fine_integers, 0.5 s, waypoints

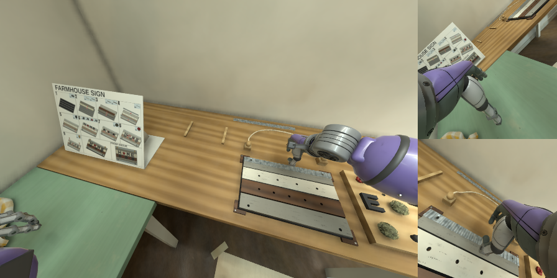R 480 -306 64, 0 0 -100, 96 -27 0, 20, tips 17 22 106, 17 71 108, 6 43 74, -10 40 66. L 191 458 108, 0 0 -100, -86 50 0, 96, tips 15 12 123, 21 -106 124, 4 -106 125, -13 -107 122. Base. Head 0 47. Camera 162 0 500, 69 0 -73, 0 -100 0
48038,-30596,6395,-25024,-18946,19,2013,1670,2231,10635,1676,7141,10773,628,4347,7420,-986,3989,6595,19051,45792,10812,15635,-27216,-8,9600,1502,1200,12308,2109,-10567,12423,398,-10621,12530,-1253,-10690,12154,0,0,0,2,8161

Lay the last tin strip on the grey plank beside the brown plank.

48099,-30550,6376,-24844,-19125,-3,2002,1664,2241,10627,1746,7168,10758,630,4357,7353,-986,3994,6532,19075,45796,10852,15635,-27217,-8,9600,1502,1200,12308,2110,-10567,12423,397,-10621,12530,-1254,-10690,12154,5261,-1667,45,-4,8174
